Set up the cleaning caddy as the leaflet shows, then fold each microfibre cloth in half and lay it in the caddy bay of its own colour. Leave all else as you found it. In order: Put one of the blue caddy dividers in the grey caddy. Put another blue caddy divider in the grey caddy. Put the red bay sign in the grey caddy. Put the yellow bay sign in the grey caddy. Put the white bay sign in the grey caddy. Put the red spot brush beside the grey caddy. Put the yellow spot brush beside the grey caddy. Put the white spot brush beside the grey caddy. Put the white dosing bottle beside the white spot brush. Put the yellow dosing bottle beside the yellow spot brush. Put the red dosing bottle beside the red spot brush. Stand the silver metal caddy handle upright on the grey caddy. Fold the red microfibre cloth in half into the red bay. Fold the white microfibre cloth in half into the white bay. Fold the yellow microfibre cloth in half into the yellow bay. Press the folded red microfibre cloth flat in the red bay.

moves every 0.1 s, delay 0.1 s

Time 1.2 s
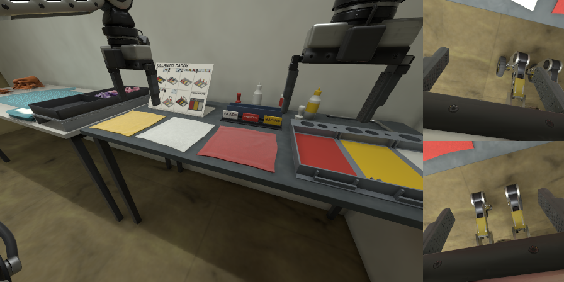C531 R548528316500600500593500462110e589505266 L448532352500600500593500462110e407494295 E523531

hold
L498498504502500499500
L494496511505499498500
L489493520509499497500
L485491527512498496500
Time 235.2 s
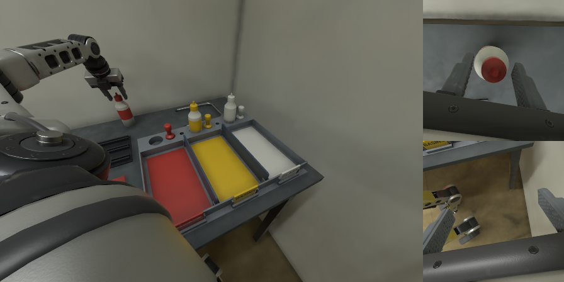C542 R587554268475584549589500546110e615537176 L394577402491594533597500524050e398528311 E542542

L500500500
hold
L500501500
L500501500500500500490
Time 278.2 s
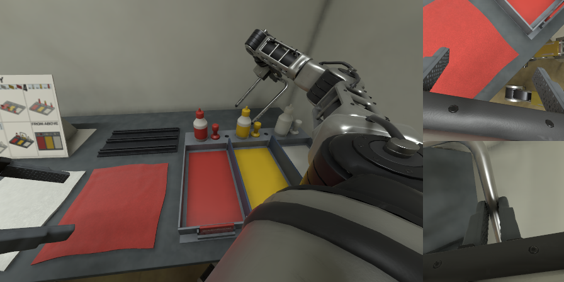C540 R573553421567562542561423518015e572537338 L439562281544581538565500424109e385546201 E455540

R501482500504492489500
R500481500504492489500
R499482500503493489500
R498484499504492489500
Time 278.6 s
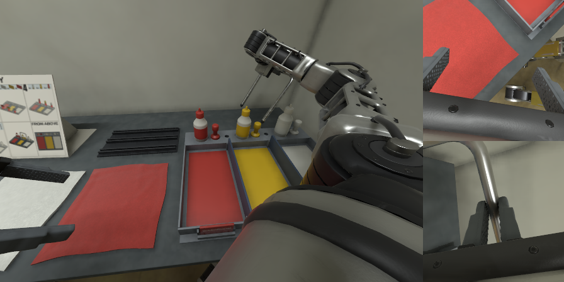C540 R573545421570548553544413520015e576537336 L439562281544581538565500424109e385546201 E455540

R494487498505490491500
R492491496505489494500
R492494497503491496500
R495497499502495498500
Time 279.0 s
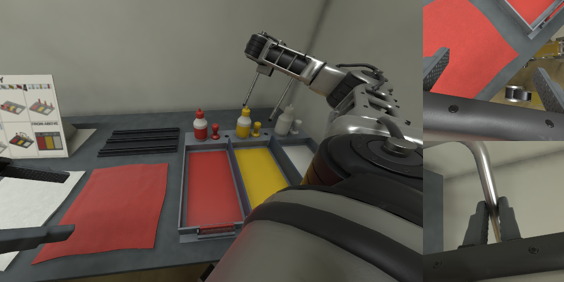C540 R570541420566536566531407519015e581536333 L439562281544581538565500424109e385546201 E455540

R497499500501498499500
hold
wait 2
R500499500
R499499501 B500500499
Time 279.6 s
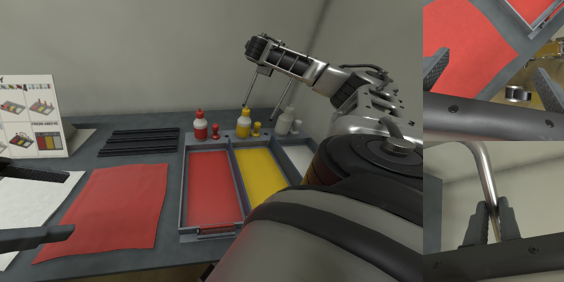C540 R569540420565534568529406519015e582536331 L439562281544581538565500424109e385546201 E455540

R498499501501499500500 L501500501 B500500497
R497500501 L501500502500501500500 B500500495
R496500501500499500500 L502500502 B500500493
R494500502 B500500491
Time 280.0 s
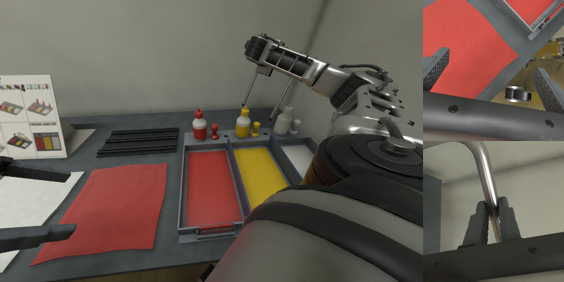C540 R568540420564533569529406519015e582536331 L440562282545581538565500424109e385546202 E455540

R492500502500499500500 L501500501500501500500 B500500490
R489500503500498500500 L502500502 B500500489
R486500504500498500500 B500500487
R485500504500498500500 L501500502 B500500485
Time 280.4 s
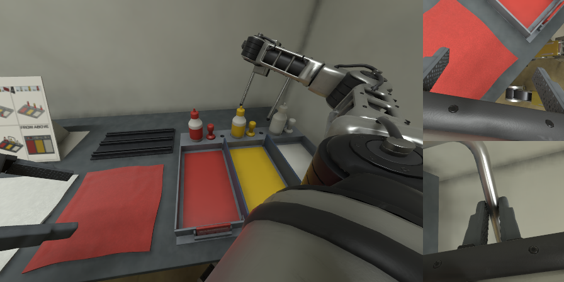C540 R565540421563533570528406519015e580537333 L440562282545581537563500423109e385546203 E455540

R483500504500498500500 L501500502500501500500 B500500484
R482499505500497500500 L502500501 B500500483
R479499506500497500500e489499508 L501500501 B500500482
R478499506500497500500e488498508 L501500501 B500500481
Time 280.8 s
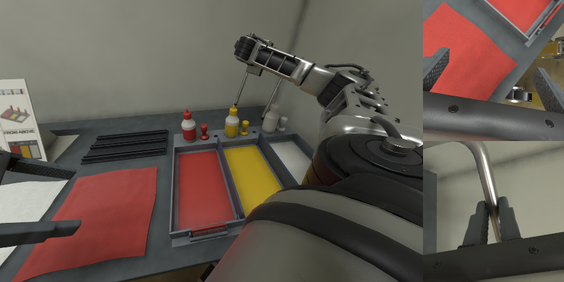C540 R559540423561534572528406520015e577537335 L441562283545581537563500422109e385546205 E455540

R475500506500496500500e487499508 L501500501 B500500480
R474500505500496500500e487500508 L501500501500501500500 B500500479
R474500505500496500500e485499508 L501500501e500501502 B500500478
R472500505500496500500e484499508 L501500501 B500500477
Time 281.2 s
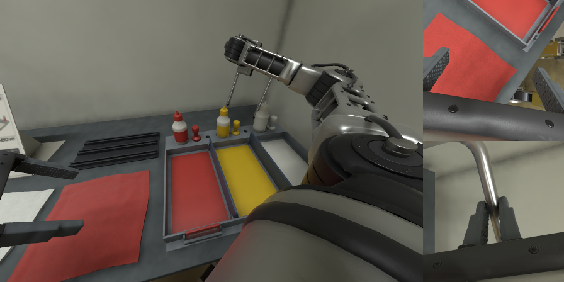C540 R549541425557534575527406522015e571537338 L441563284545581537563500422109e386547206 E455540

R470499505500496500500e482499508 L501500501 B500500476
R469499505500496500500 L501500501 B500500476
R468500505500495500500 B500500476
R467501504500495500500 L501500500500501500500 B500500475
